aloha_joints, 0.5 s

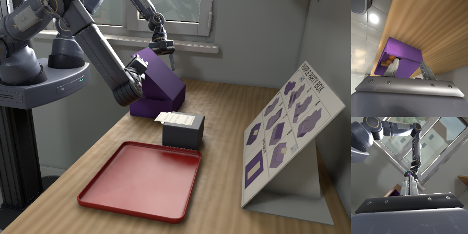R joints 9 61 -7 82 -113 -106 167, 475 -72 208, -26 94 23, 67 1 74, 2. L joints 14 31 4 106 -160 -26 87, 520 196 123, 35 -44 -83, 86 49 10, 59. Torso joints 562. Base. Camera 864 -1086 437, -20 90 -38, 97 24 5
[0.244, 0.533, 0.069, 1.845, -2.790, -0.461, 1.511, 0.53, 0.159, 1.063, -0.122, 1.423, -1.972, -1.853, 2.912, 0.02, 0.562, 0.000, 0.000, 0.000]

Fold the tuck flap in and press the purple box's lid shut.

[-0.108, 0.874, -0.314, 1.350, -2.801, -0.953, 1.291, 0.54, 0.160, 1.064, -0.121, 1.422, -1.980, -1.852, 2.892, 0.00, 0.561, 0.000, 0.000, 0.000]
